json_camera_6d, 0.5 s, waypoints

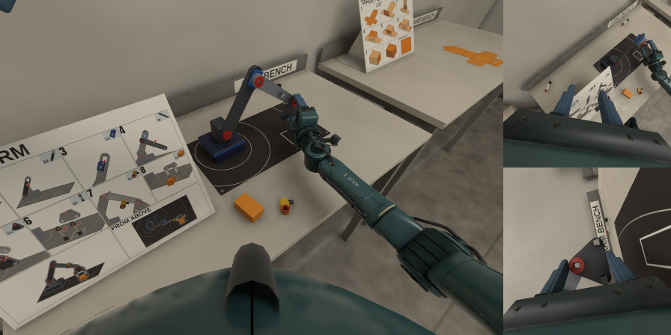R 134 -180 716, -14 -74 66, -1 66 75, 69. L -289 -187 245, 5 12 99, 95 30 -8, 43. Base. Head 0 48. Camera 519, 0 -67 -74
{"right": {"position": [0.134, -0.180, 0.716], "rotation": [0.991, -0.095, 0.098, -0.010, 0.663, 0.749], "gripper": 0.069}, "left": {"position": [-0.289, -0.187, 0.245], "rotation": [0.303, -0.947, 0.102, 0.952, 0.295, -0.085], "gripper": 0.043}, "base": [0.000, 0.000, 0.000], "head": [0.002, 0.837]}

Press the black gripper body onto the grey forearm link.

{"right": {"position": [0.128, -0.187, 0.723], "rotation": [0.991, -0.093, 0.098, -0.011, 0.664, 0.747], "gripper": 0.059}, "left": {"position": [-0.289, -0.187, 0.245], "rotation": [0.303, -0.947, 0.103, 0.952, 0.295, -0.085], "gripper": 0.043}, "base": [0.000, 0.000, 0.000], "head": [0.002, 0.836]}
